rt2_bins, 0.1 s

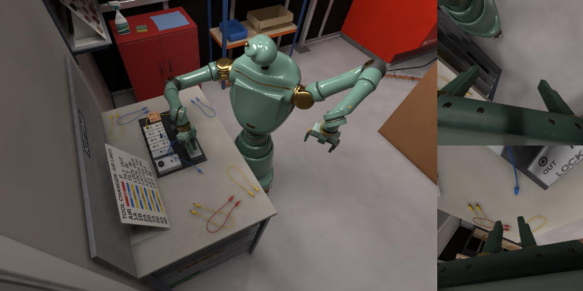R 559 -149 1021, 20 44 -87, -95 -13 -29, 28. L 284 392 1118, -14 -3 -99, 1 100 -3, 110. Base. Camera 1112 326 2020, -52 -30 -80, -51 86 0

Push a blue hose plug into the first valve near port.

0 131 135 110 134 144 114 190 128 128 128 128 128 128 0 128 128 128
